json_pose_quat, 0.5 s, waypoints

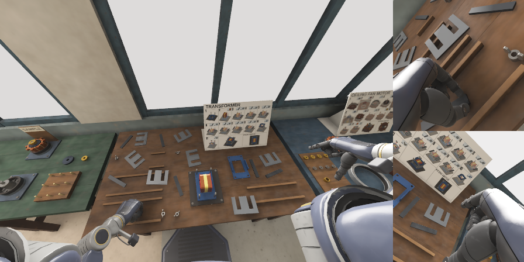R 283 -485 1116, 0 0 -100, 100 8 0, 72, tips 15 -12 123, 15 105 124, 6 43 74, -10 40 66, -21 39 60. L 247 248 815, 0 -1 -100, -95 30 -1, 4, tips 15 -33 124, 15 -61 126, 6 -44 70, -10 -40 62, -21 -39 56. Base. Camera 108 -10 1540, 65 -7 -76, -10 -99 0
{"right": {"position": [0.283, -0.485, 1.116], "rotation": [0.001, 0.678, 0.735, 0.002], "gripper": 0.072, "thumb": [0.015, -0.012, 0.123], "index": [0.015, 0.105, 0.124], "middle": [0.006, 0.043, 0.074], "ring": [-0.010, 0.040, 0.066], "little": [-0.021, 0.039, 0.060]}, "left": {"position": [0.247, 0.248, 0.815], "rotation": [0.000, -0.591, 0.807, -0.004], "gripper": 0.004, "thumb": [0.015, -0.033, 0.124], "index": [0.015, -0.061, 0.126], "middle": [0.006, -0.044, 0.070], "ring": [-0.010, -0.040, 0.062], "little": [-0.021, -0.039, 0.056]}, "base": [0.000, 0.000, 0.000]}

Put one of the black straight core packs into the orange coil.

{"right": {"position": [0.283, -0.484, 1.117], "gripper": 0.071, "middle": [0.006, 0.043, 0.075]}, "left": {"position": [0.246, 0.249, 0.821], "rotation": [-0.001, -0.591, 0.807, -0.003], "gripper": 0.000, "thumb": [0.016, -0.042, 0.121], "index": [0.017, -0.049, 0.123], "middle": [0.006, -0.045, 0.066], "ring": [-0.010, -0.042, 0.059], "little": [-0.021, -0.041, 0.053]}}
